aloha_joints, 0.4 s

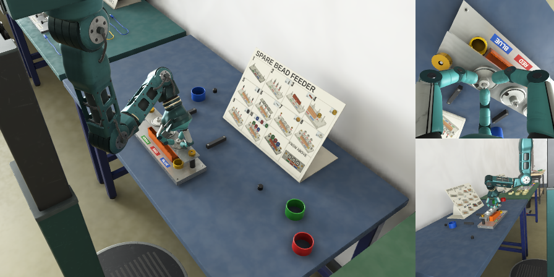R joints -27 -4 108 -41 -113 -84, 331 51 79, 0 0 -100, -13 99 0, 27, tips 0 -22 136, 19 11 136, -19 11 136. Torso joints 812. Base. Camera -162 -868 1078, 40 61 -69, 82 -57 -1
[-0.468, -0.078, 1.880, -0.719, -1.967, -1.460, 0.18, 0.000, -0.022, 0.136, 0.019, 0.011, 0.136, -0.019, 0.011, 0.136, 0.812, 0.000, 0.000, 0.000]

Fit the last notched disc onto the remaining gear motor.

[-0.481, -0.114, 1.926, -0.726, -1.873, -1.590, 0.19, 0.000, -0.023, 0.137, 0.020, 0.012, 0.136, -0.020, 0.011, 0.136, 0.812, 0.000, 0.000, 0.000]
